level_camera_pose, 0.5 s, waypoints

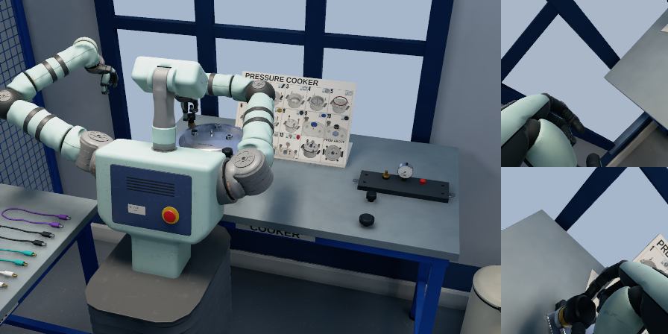R -215 894 1794, 0 100 -1, 43 1 90, 18, tips 11 18 90, 15 61 92, 5 37 53. L -486 808 1831, 0 100 0, -28 0 -96, 18, tips 14 -18 91, 14 -60 92, 5 -37 63. Base. Camera 1924, -1 52 85, 100 1 0
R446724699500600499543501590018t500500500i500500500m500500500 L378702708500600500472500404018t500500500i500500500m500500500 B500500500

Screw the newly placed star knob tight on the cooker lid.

R447723698501600500583500556015t500501499i500498499m500500501 L379702708t499500500
